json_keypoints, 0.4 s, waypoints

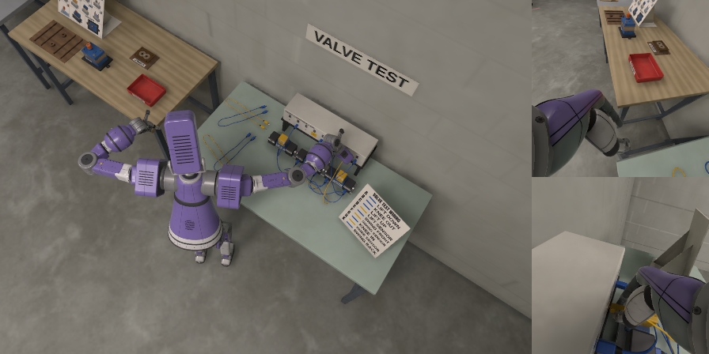R 391 -766 183, 34 -8 -94, -56 -81 -14, 0, tips 13 36 124, 16 59 125, 6 44 67, -10 40 59. L 419 300 244, 30 -54 -78, -38 -82 42, 13, tips 15 -27 124, 15 -67 125, 7 -43 74, -10 -40 66. Base. Camera -686 -385 2198, 41 2 -91, 11 -99 2
{"right": {"points": [349.5, -756.1, 294.9, 396.3, -757.8, 184.0, 385.1, -774.1, 181.2], "thumb": [13.3, 36.2, 123.8], "index": [15.7, 58.7, 125.2], "middle": [6.4, 43.7, 67.2], "ring": [-9.9, 40.1, 59.0]}, "left": {"points": [383.1, 365.2, 338.0, 412.4, 286.2, 250.9, 425.3, 313.7, 236.7], "thumb": [15.2, -26.7, 124.1], "index": [14.8, -67.0, 125.3], "middle": [6.5, -43.2, 74.0], "ring": [-9.8, -40.1, 66.1]}, "base": [0.0, 0.0, 0.000]}

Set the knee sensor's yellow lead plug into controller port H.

{"right": {"points": [357.8, -757.6, 295.9, 405.3, -759.3, 185.2, 394.1, -775.7, 182.5], "thumb": [18.9, 63.2, 112.1], "index": [21.6, 30.6, 111.4], "middle": [6.4, 43.7, 64.5], "ring": [-9.9, 41.1, 57.3]}, "left": {"points": [384.1, 364.9, 337.7, 413.3, 286.0, 250.6, 426.1, 313.4, 236.4], "thumb": [15.3, -27.0, 124.2], "index": [15.1, -67.3, 125.2], "middle": [6.4, -43.8, 73.8], "ring": [-9.8, -40.1, 66.2]}, "base": [0.1, -0.1, 0.000]}
